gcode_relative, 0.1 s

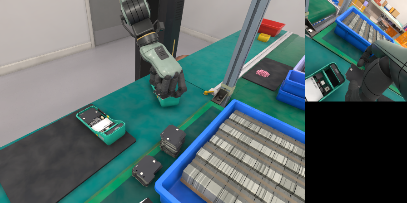R 258 391 77, 0 3 -100, 4 100 3, 26, tips 23 25 129, 23 87 131, 8 52 82, -13 50 73. Camera 675 696 460, -59 -50 -64, -69 72 7

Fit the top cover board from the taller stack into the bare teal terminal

G91 G1 X-7.6 Y-7.7 Z-0.1 A-0.3 B0.0 C-1.6 S22.9
